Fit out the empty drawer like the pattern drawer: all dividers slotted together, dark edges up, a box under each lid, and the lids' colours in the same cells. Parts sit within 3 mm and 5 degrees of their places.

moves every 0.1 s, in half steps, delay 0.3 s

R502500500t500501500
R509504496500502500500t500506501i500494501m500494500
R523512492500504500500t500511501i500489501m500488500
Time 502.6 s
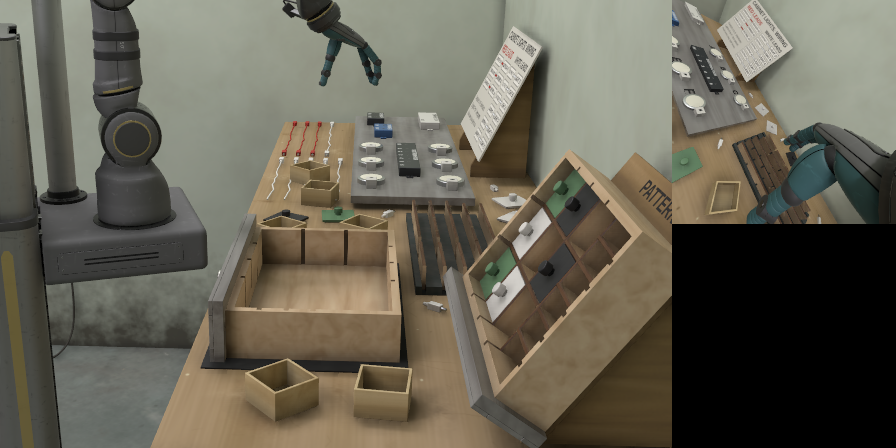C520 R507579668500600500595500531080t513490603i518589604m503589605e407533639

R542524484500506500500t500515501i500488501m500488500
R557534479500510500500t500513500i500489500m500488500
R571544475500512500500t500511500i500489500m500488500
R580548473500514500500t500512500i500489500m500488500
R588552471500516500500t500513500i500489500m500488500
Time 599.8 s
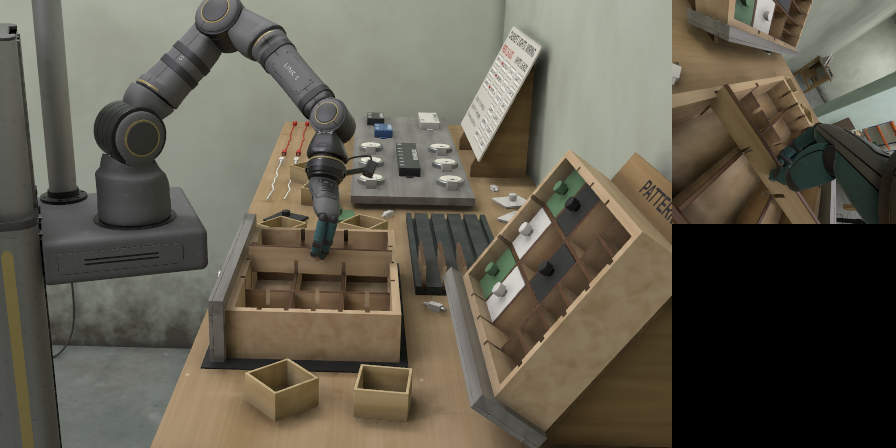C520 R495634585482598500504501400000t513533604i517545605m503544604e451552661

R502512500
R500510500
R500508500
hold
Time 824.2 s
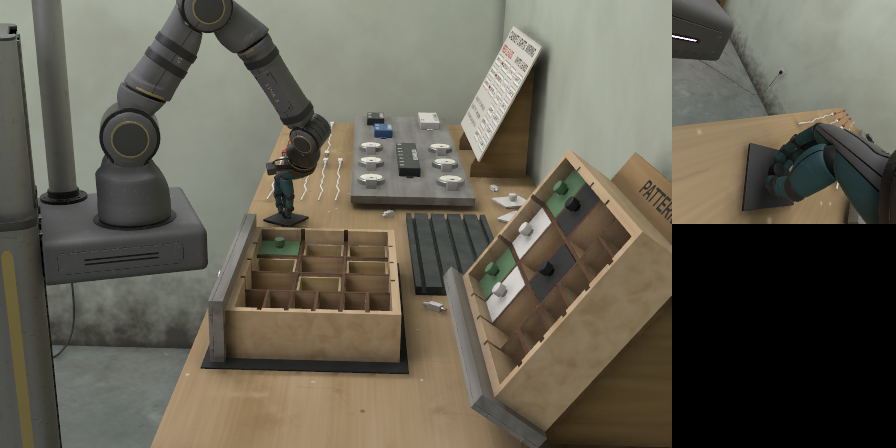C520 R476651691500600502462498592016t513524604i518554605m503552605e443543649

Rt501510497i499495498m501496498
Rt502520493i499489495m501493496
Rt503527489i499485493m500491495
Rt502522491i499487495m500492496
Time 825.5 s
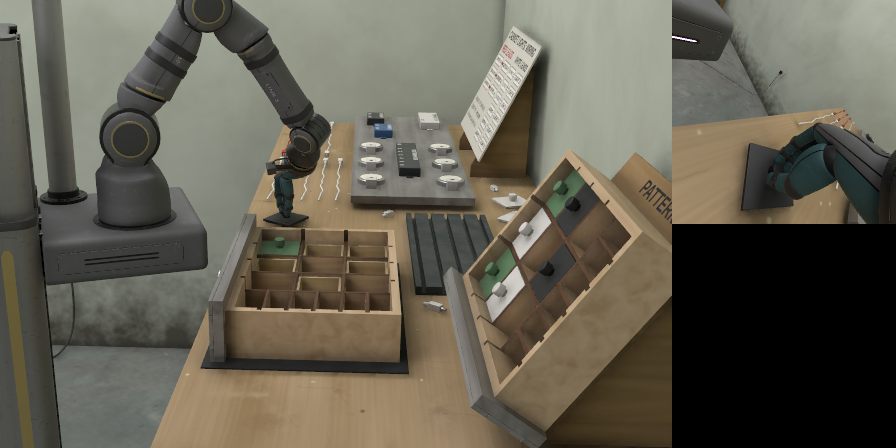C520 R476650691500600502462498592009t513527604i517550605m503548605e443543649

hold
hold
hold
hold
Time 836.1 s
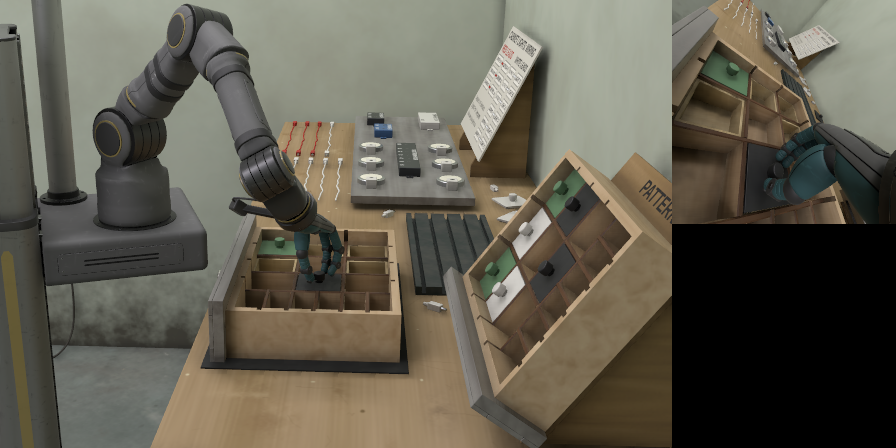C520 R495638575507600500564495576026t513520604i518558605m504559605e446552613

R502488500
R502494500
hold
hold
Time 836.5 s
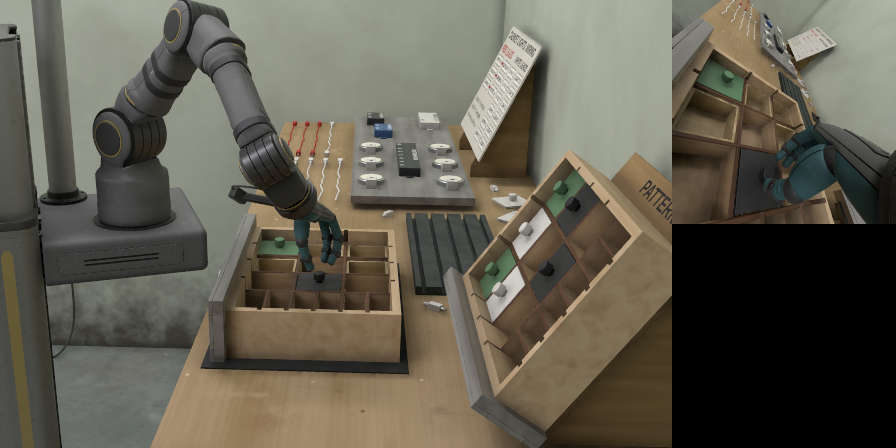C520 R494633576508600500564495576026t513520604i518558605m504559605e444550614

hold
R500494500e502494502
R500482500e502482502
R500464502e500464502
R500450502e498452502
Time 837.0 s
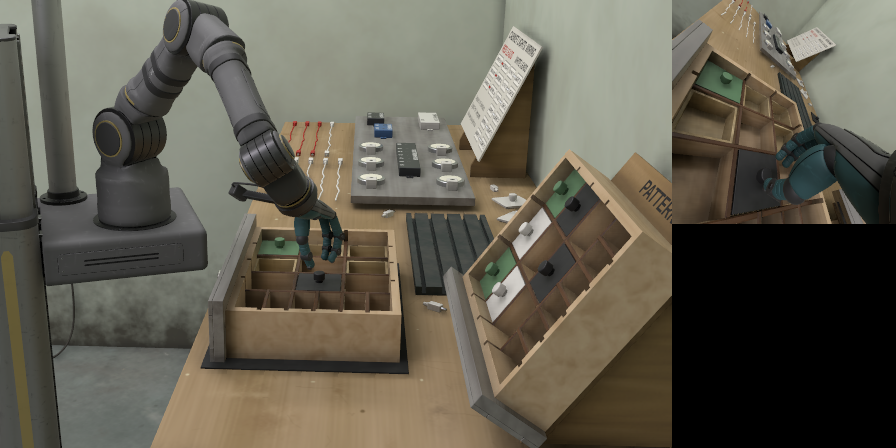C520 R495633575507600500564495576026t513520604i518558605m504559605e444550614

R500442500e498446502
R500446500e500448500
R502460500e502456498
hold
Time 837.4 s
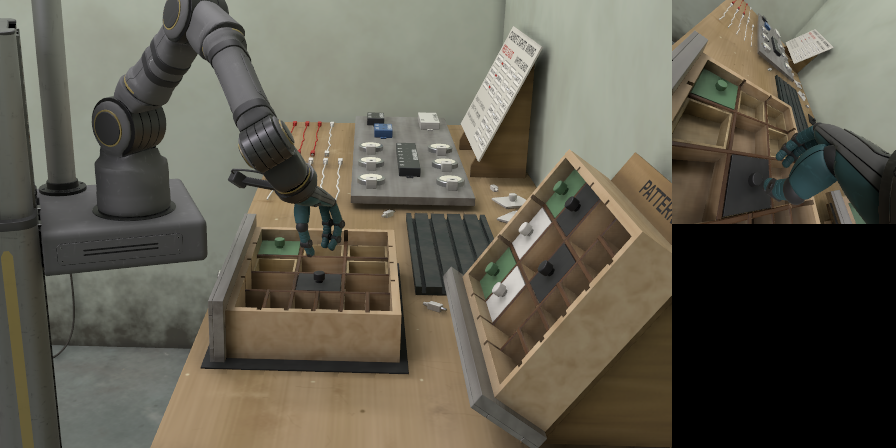C520 R495626576508600500564495576026t513520604i518558605m504559605e444545614

hold
hold
hold
hold
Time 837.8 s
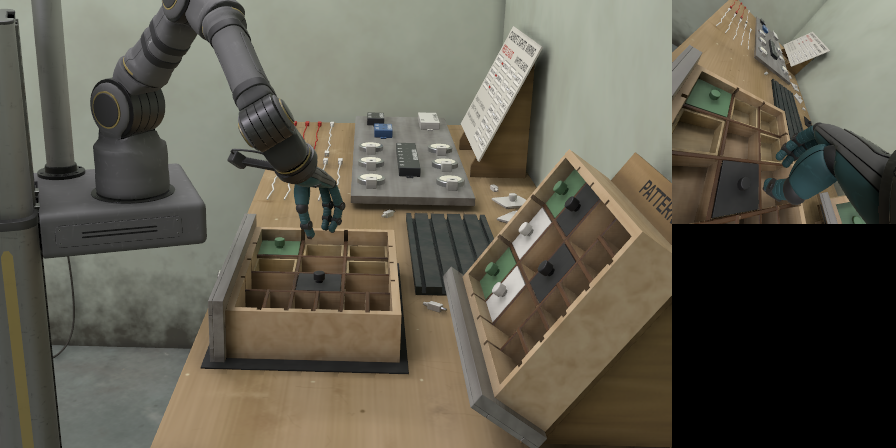C520 R495620575507600500564495576026t513520604i518558605m504559605e445538614

hold
B501500503
B506498513
B513495530
B520493547
B526492559
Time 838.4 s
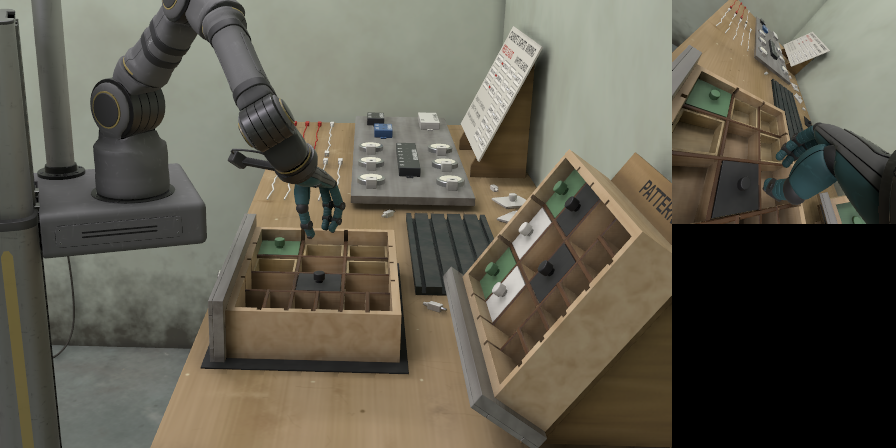C520 R495620576507600500564495577026t513520604i518558605m504559605e445538614

B530492566
R500500502 B530491569
B528491565
B524492555
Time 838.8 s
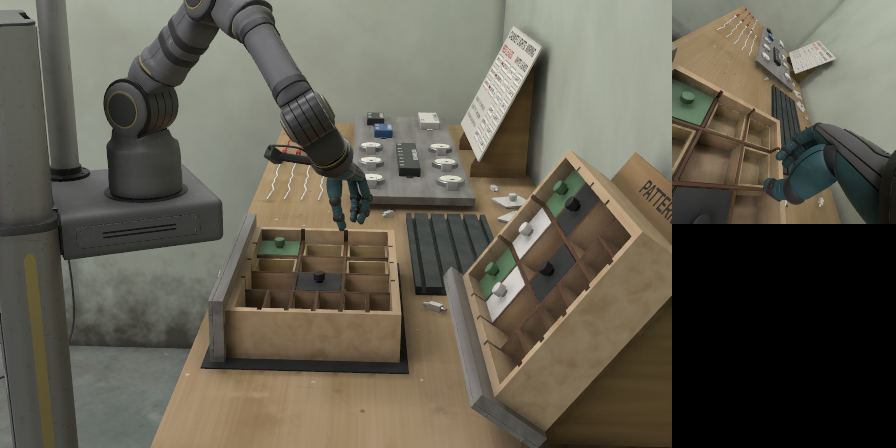C520 R509620588507600501555495584026t513520604i518558605m504559605e455538620

B518495541
B510497524
hold
hold
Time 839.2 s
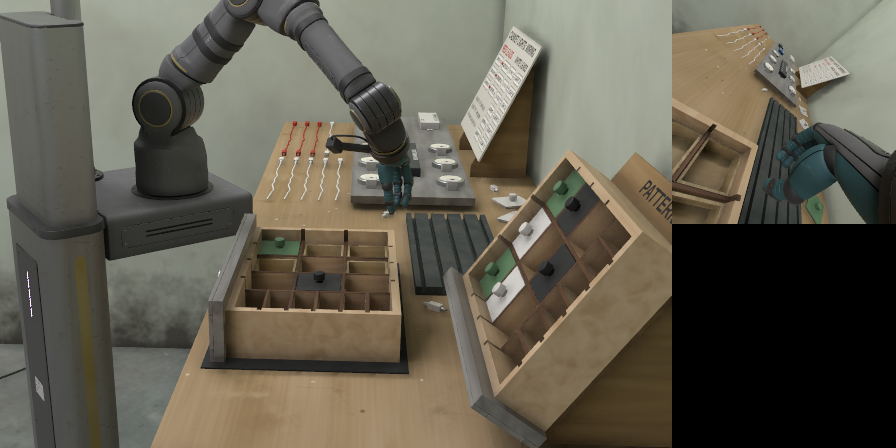C520 R528620610507600502538495592026t513520604i518558605m504559605e469538632

hold
hold
hold
B504499500
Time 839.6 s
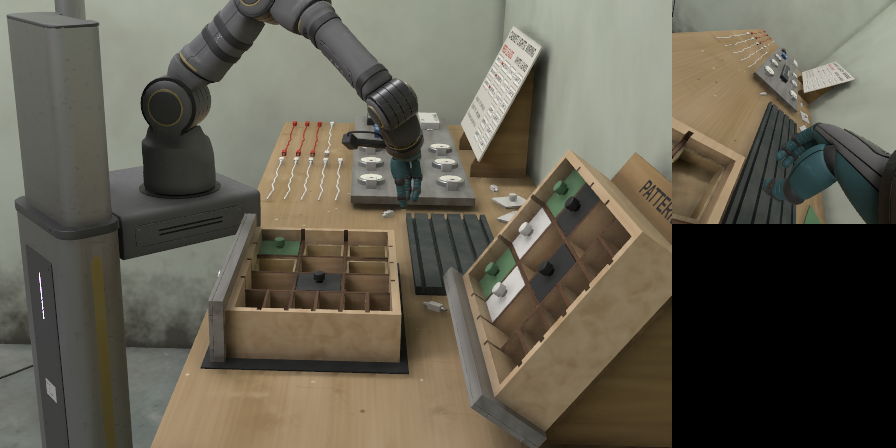C520 R531620616507600503534495594026t513520604i518558605m504559605e471538635

B515497500
B526495500
B528495500
B518497500
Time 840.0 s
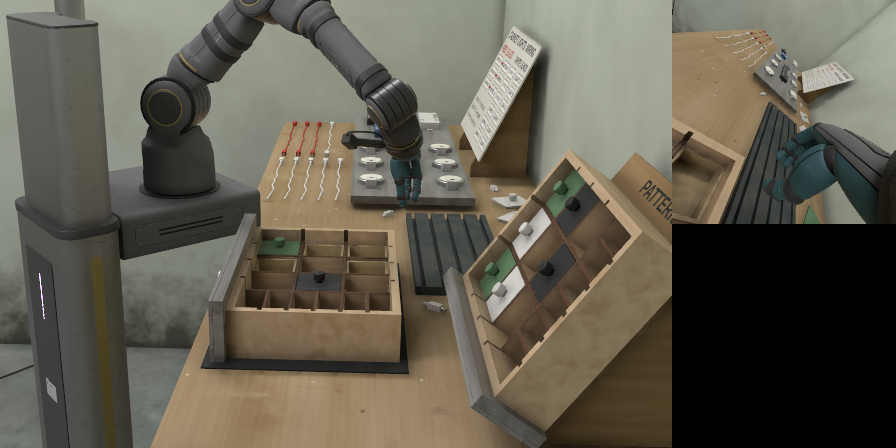C520 R532620616507600503535495594026t513520604i518558605m504559605e472538636

hold
hold
hold
hold
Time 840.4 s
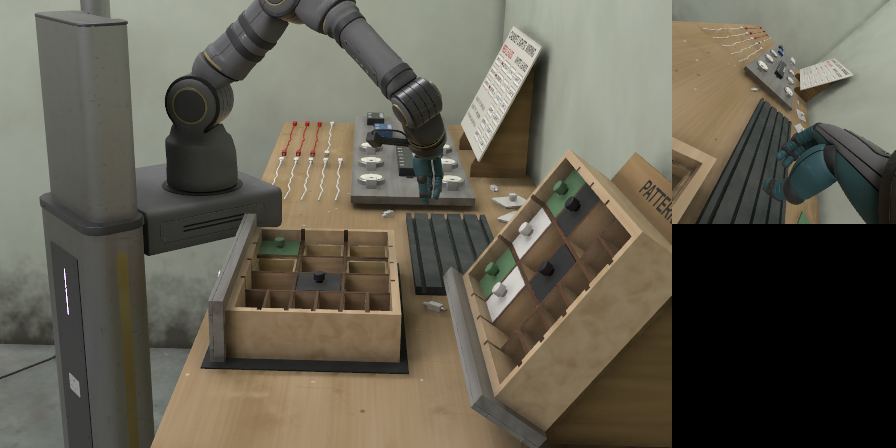C520 R541621621507600503535495594026t513520604i518558605m504559605e480538640

R516504501500506500500t500498501i500502501m500502500
R531508497500514500500
R550514494500522500500t500498500i500502500
R564520492500530498500
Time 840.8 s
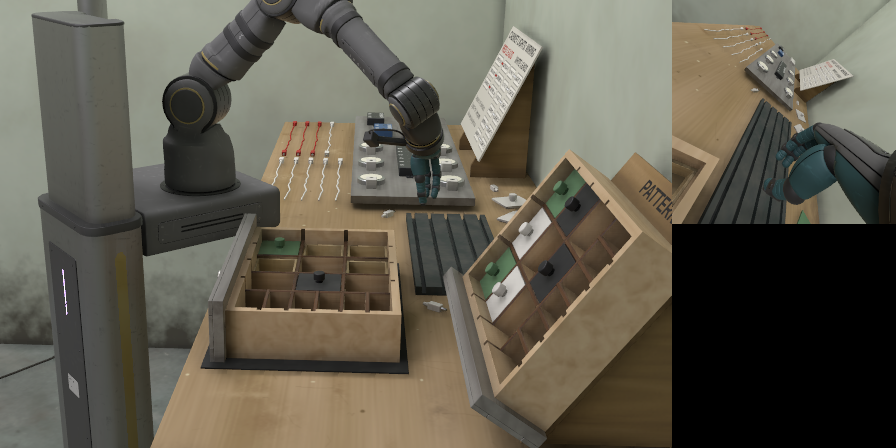C520 R540620620507600503535495594026t513520604i518558605m504559605e480538640

R577524490500536498500
R585526487500540498500
R591528486500542498500
R593528487500544498500
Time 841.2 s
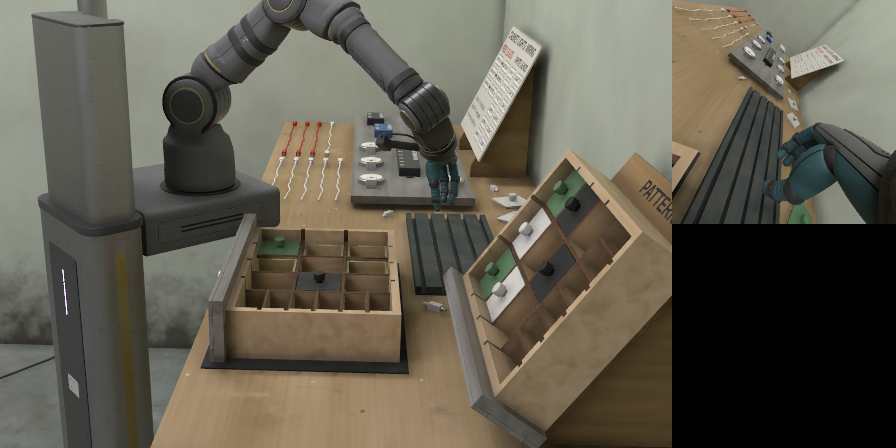C520 R549623619507600502547495588030t513518604i518561605m504561605e483540639

R595528487500544498500
R595528487501544496500
R595528487501544496500
R595528487501544496500
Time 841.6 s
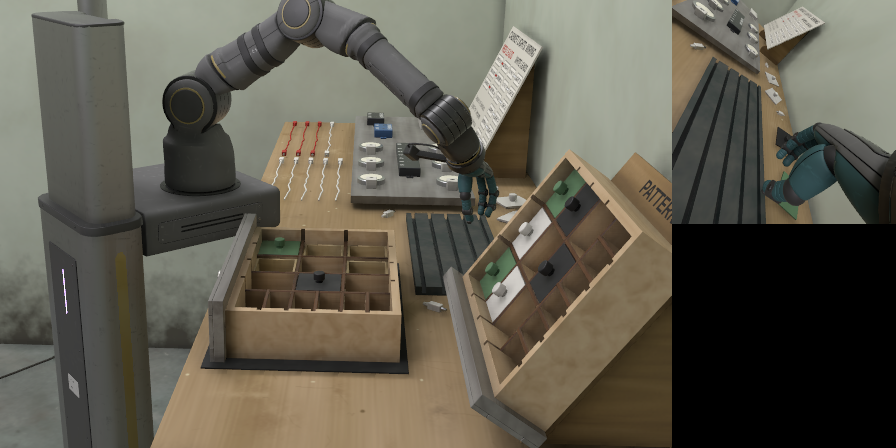C520 R564628617508600501567494574030t513518604i518561605m504561605e489547638

R595528489498544498500
R593528489498542498500
R587536490498540498500
R575542490501536496500
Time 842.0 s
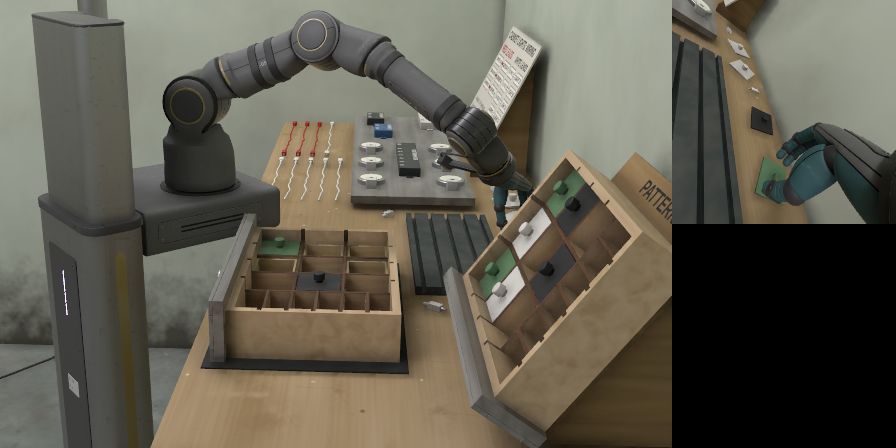C520 R580633614508600499584493555030t513518604i518561605m504561605e495557638

R552548494501524496500
R527548498
R510538502
R504526501
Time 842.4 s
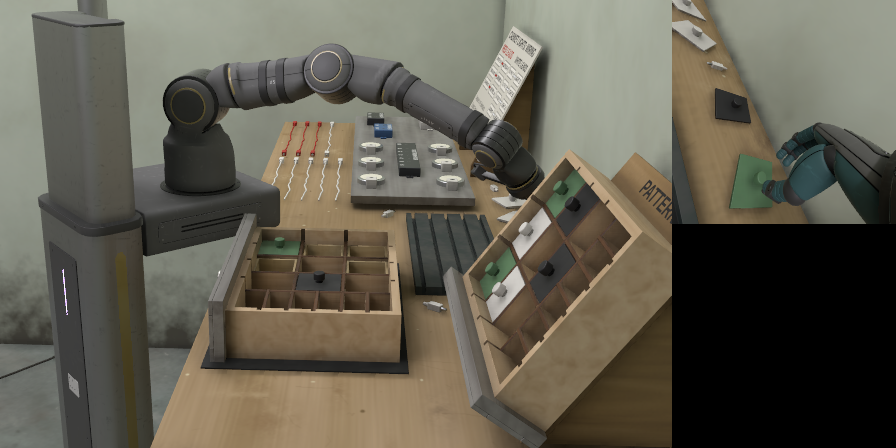C520 R594639612508600497594493534030t513518604i518561605m504561605e500571637

R502514500
R500508500
hold
hold
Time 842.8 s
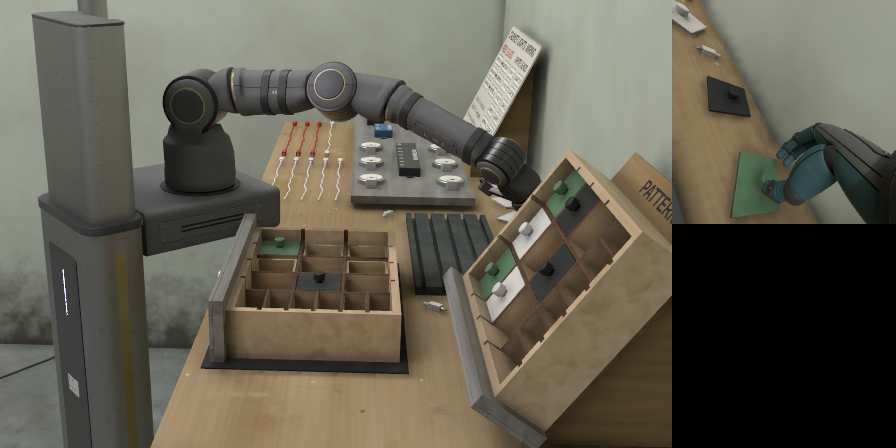C520 R597645612509600497595492532030t513518604i518561605m504561605e501578636

hold
R498504498498502502500
R499510496
R498516498
R498518498
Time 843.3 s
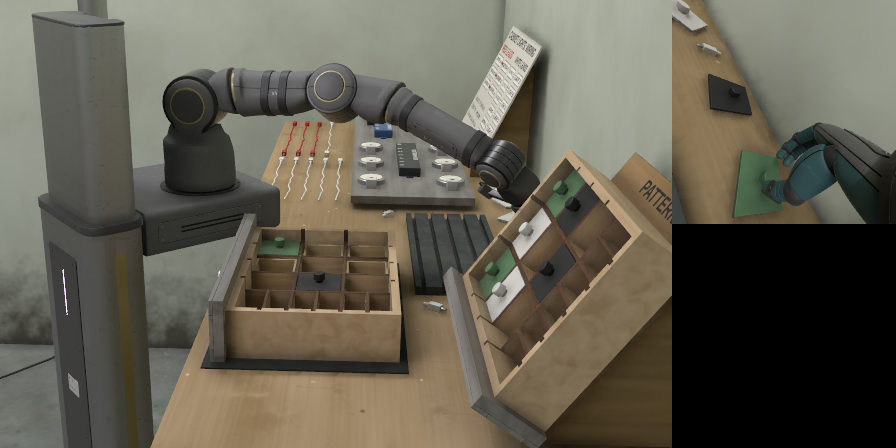C520 R597646612510599497595492532030t513518604i518561605m504561605e501579636

R498518500500502500500
R500518500
R500512500
hold
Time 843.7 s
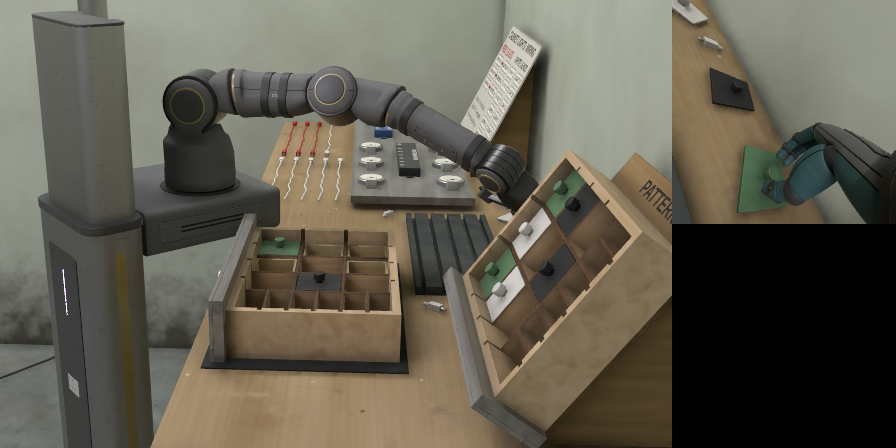C520 R596649612509600496595493531030t513518604i518561605m504561605e501580636

hold
hold
Rt500503500i500498500m500497500
Rt500505500i500496500m500495500
Ri500496500m500495500
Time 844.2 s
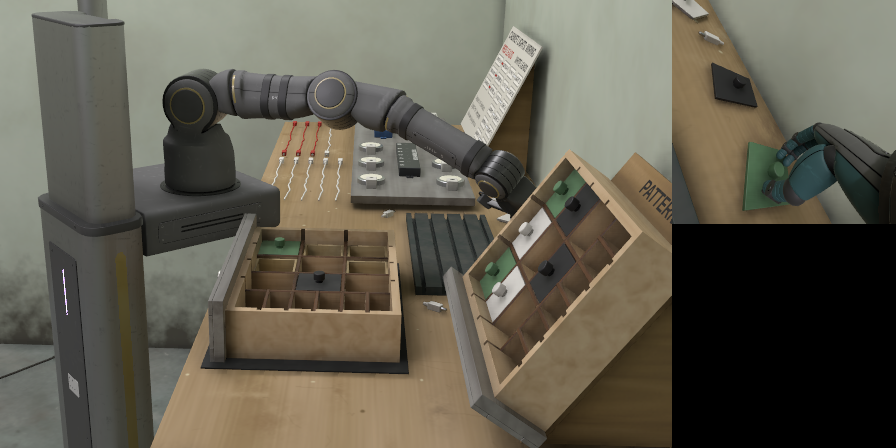C520 R596651611509600496595493530030t513518604i518561605m504561605e501582636

Rt500504500i500496500m500495500
Rt500504500i500496500m500495500
Ri500496500m500495500
Rt500503500i500496500m500494500
Rt499504500i500496500m500494500
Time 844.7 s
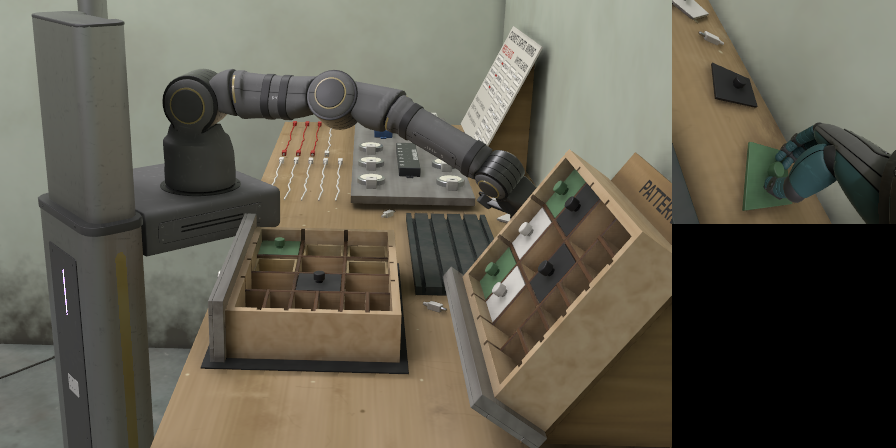C520 R596651611509600496595493530021t513522604i518557605m504555605e501582636

Rt499502500i500495500m500494499
Rt500504499i500498499m500498499
Rt501514495i500492497m500496497
Rt503524490i499487494m500493496
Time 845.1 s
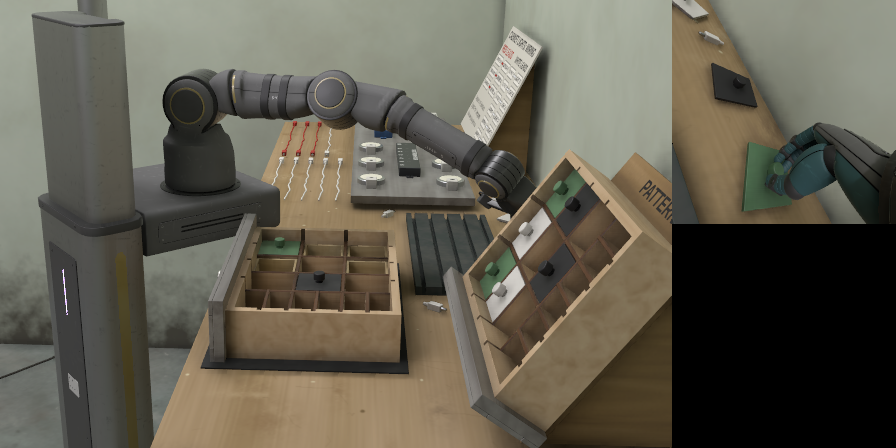C520 R596651611509600496595493530013t513525605i518552605m504549606e501582636

Rt503526489i499485494m501491496
Rt501517494i499489496m501493497
Rt501516494m501494497
hold
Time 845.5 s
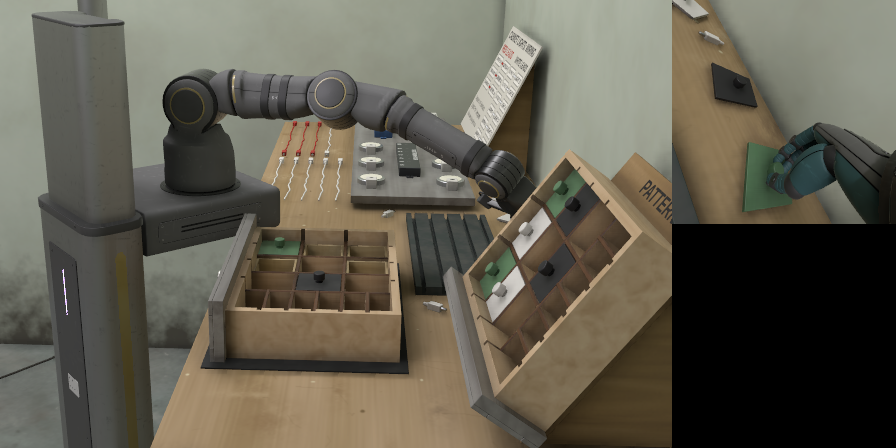C520 R596651611509600496595493530009t513527604i518551605m503548605e501582636

hold
R500494502
R500486502
R500476502
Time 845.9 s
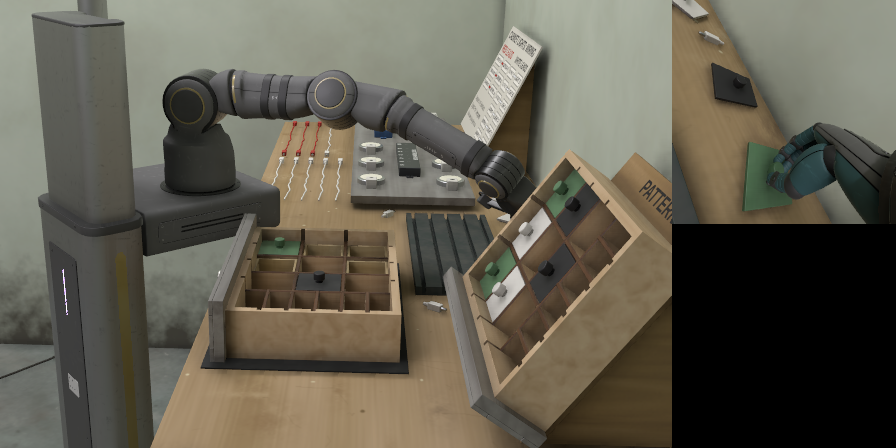C520 R596651611509600496595493530009t513527604i518551605m504548605e501582636

R500472502
R500478502
hold
hold
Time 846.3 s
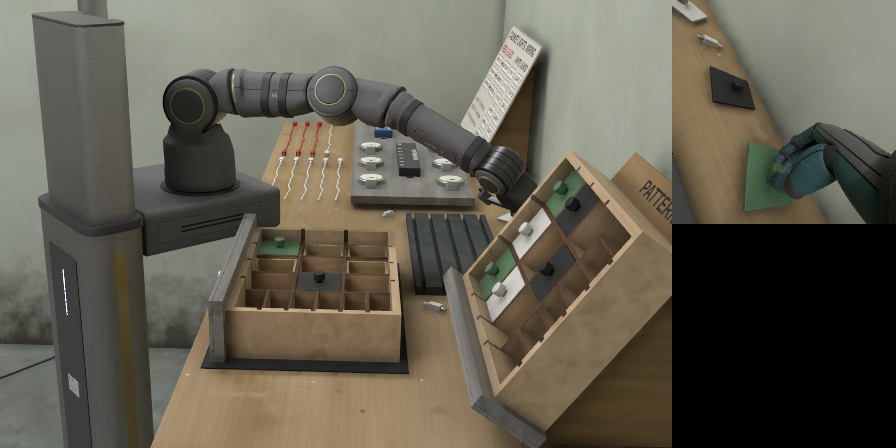C520 R596648612509600496595493530009t513527604i518551605m504548605e501580636

R500498500
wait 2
R500484500500498500500
R500468500
R500448502
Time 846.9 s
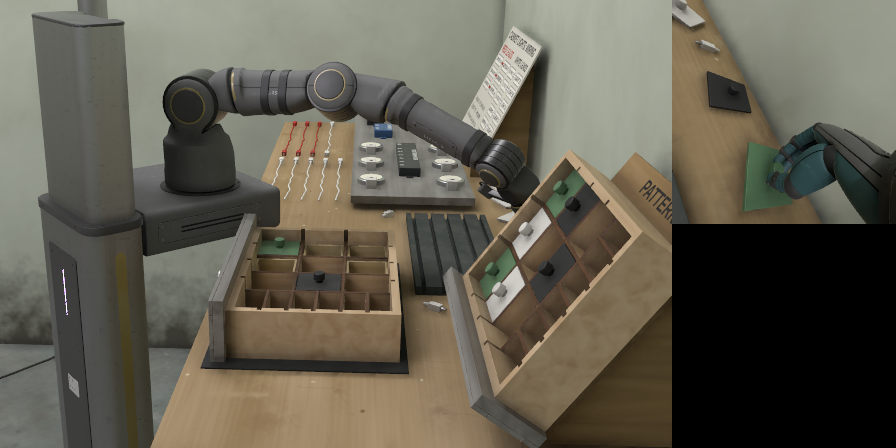C520 R596646612509600496595493530009t513527604i518551605m504548605e501579636

R498434502500496500500
R495420503500494500500
R488414502500492500500e492450513
R464430500500490500500
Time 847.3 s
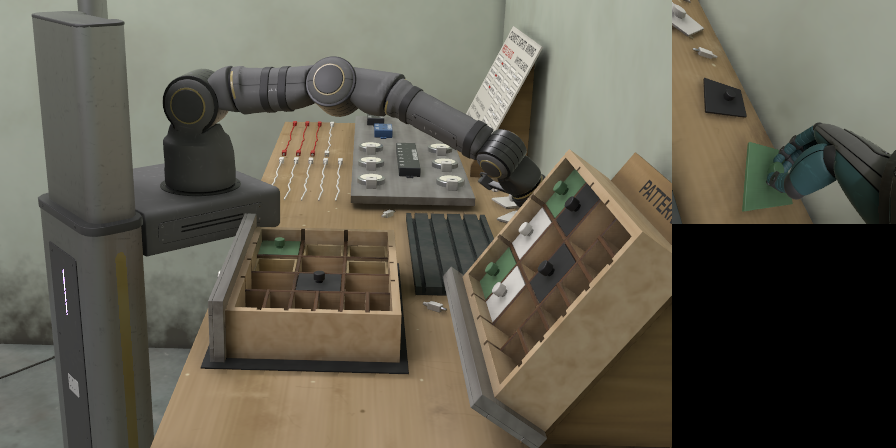C520 R596641612509600496595493531009t513527604i518551605m504548605e501576636

R439452500500486500500
R417476501500484500500
R408490503500480500500t502519493i499488495m500493497
R404496503502480502500t502521491i499486494m500492496
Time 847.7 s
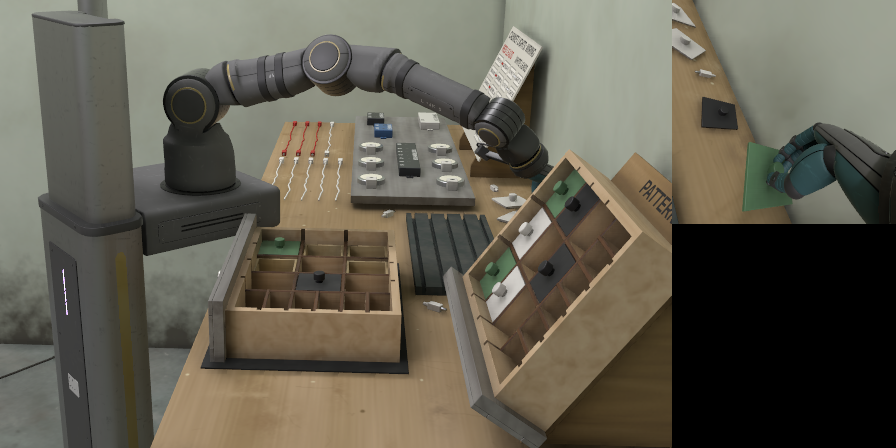C520 R593628612509599496593493536009t513527604i518551605m504548605e499567638

R405498501502480502500t502524490i499484494m500491496
R403500501502480502500
R403500501500480502500
R403500501500480502500i501484493
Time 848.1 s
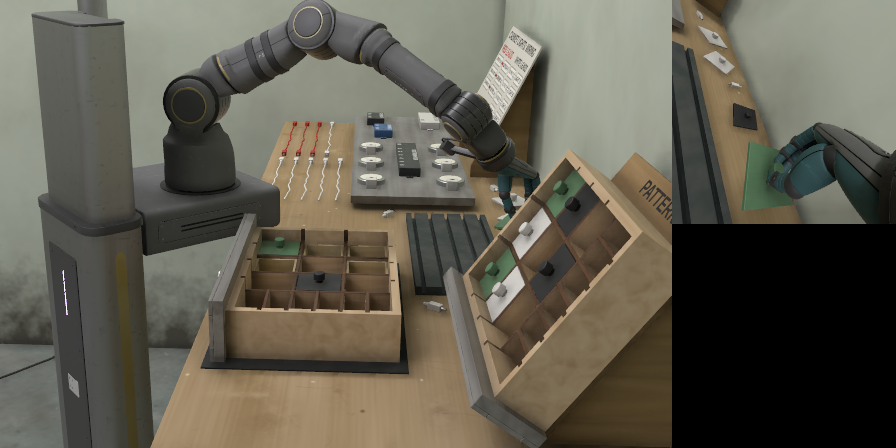C520 R578626612510599498589492545009t513528604i517551605m503548605e493552641

R405500501500480502500
R405500501502480500500
R405500501502480500500
R403502501502480502500
